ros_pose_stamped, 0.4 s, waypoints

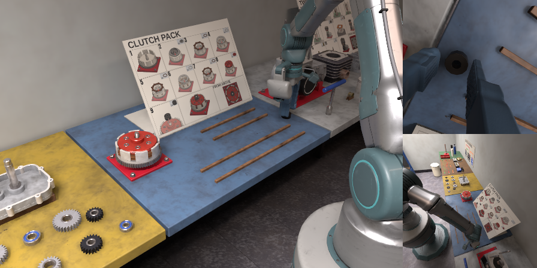R 468 -362 28, 0 0 -100, -15 99 0, 39. Base. Camera -58 589 584, 59 -62 -52, -72 -69 1
pose: {position: {x: 0.4675, y: -0.3620, z: 0.0280}, orientation: {x: -0.077, y: 0.997, z: -0.002, w: 0.002}}
gripper: {position: 0.0394}
base: {forward: 0.0000, left: 0.0000, turn_left: 0.000}

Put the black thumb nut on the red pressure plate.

pose: {position: {x: 0.4685, y: -0.3642, z: 0.0127}, orientation: {x: -0.081, y: 0.997, z: -0.002, w: 0.001}}
